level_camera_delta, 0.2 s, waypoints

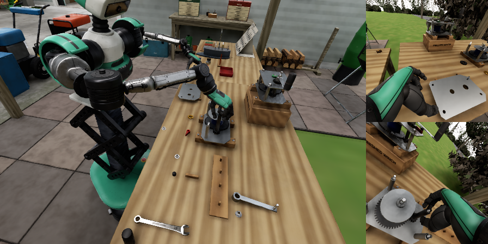R 182 464 633, 3 100 -1, 98 -3 -19, 22, tips 15 28 124, 24 65 125, 6 65 125, -10 42 59, -22 40 54. L 102 510 1185, -12 77 -63, -98 0 18, 51, tips 15 -1 124, 15 -92 126, 6 -44 75, -10 -40 66, -21 -39 59. Base. Camera 1447, 3 62 78, 100 -5 0

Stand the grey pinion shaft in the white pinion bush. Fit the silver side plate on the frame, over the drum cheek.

R500499500500500500509t500496500i500505500m500504501r500498506l501498505 L500501500500501500499t501500500i500501500m500500500r500500499l500500499
